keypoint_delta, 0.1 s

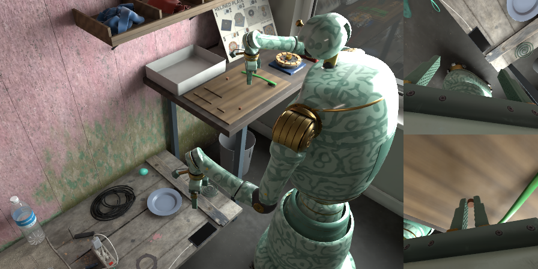R 225 879 1397, 1 100 0, 3 0 100, 13. L -23 1116 896, 0 100 0, 16 0 99, 110. Base. Camera 1746, 0 66 75, 100 0 0

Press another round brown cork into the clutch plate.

R521472519501499505501499493 L500500500 B500500500
